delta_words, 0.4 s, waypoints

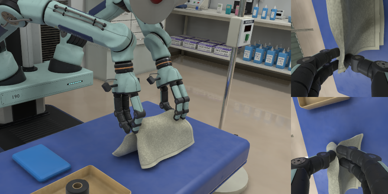R -16 440 868, 18 96 -23, -57 29 77, 2, tips 0 -18 175, 15 2 175, -15 10 176. L 146 440 984, 32 85 -43, -50 53 68, 5, tips 0 22 174, 15 -5 177, -15 -6 179. Camera 569, 2 36 93, 100 -7 0

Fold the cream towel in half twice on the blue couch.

R right 18 up 38 near 14 tipnear 4 cw 2 tipright 3 close 2t500523489i500486493m500482492 L right 21 up 41 near 19 tipnear 8 cw 1 tipright 6 close 5t500480492i500519490m500523488
